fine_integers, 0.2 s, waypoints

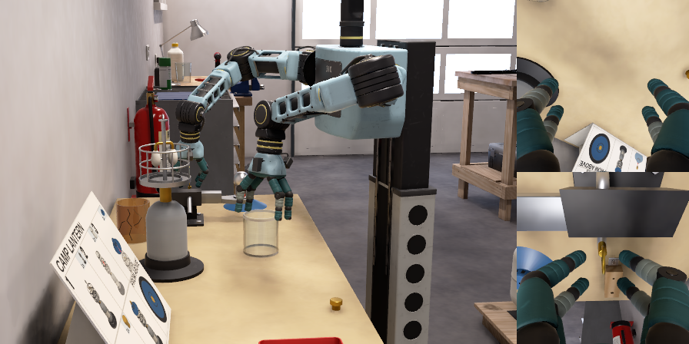R 442 -317 112, 0 -19 -98, 99 -15 3, 35, tips 19 -26 131, 19 26 131, -19 25 131, -19 -25 131. L 364 249 166, 13 10 -99, -60 80 0, 99, tips 19 58 131, 19 -57 131, -19 -57 132, -19 57 131. Base. Camera 783 1776 614, -25 -94 -22, -97 26 0
44151,-31657,11235,22715,19444,-1875,3547,1882,-2599,13105,1857,2568,13124,-1857,2531,13116,-1857,-2525,13097,36372,24896,16631,-9482,28240,834,9881,1870,5755,13119,1857,-5745,13119,-1857,-5735,13151,-1857,5749,13113,0,0,0

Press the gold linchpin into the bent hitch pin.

44112,-31618,14479,22717,19452,-1895,4252,1882,-2936,13104,1857,2946,13123,-1857,2915,13114,-1857,-2903,13097,36367,24907,16633,-9486,28246,820,9858,1869,5689,13121,1857,-5689,13120,-1857,-5740,13153,-1857,5770,13114,-23,-12,0
